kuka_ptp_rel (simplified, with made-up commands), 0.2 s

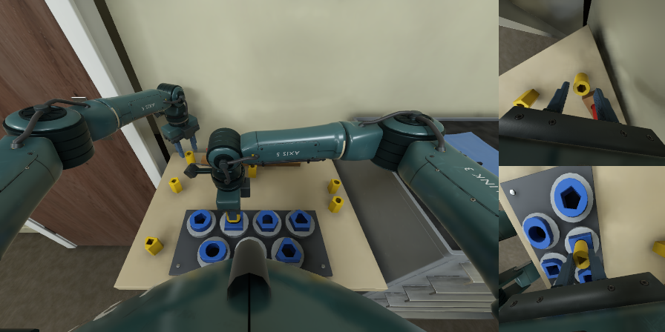R joints 82 9 -94 100 -98 86 1, 366 42 86, 0 -1 -100, 100 1 0, 25. L joints 86 19 -103 39 -81 78 70, 630 226 64, 0 0 -100, 77 -64 0, 46. Torso joints 387. Base. Head 0 46. Camera 110 0 516, 70 0 -72, 0 -100 0

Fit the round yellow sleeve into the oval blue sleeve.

R: PTP_REL {A1 -0.46, A2 0.01, A3 -0.42, A4 -0.24, A5 -0.52, A6 -0.44, A7 -0.15}
R: GRIP(0.0)
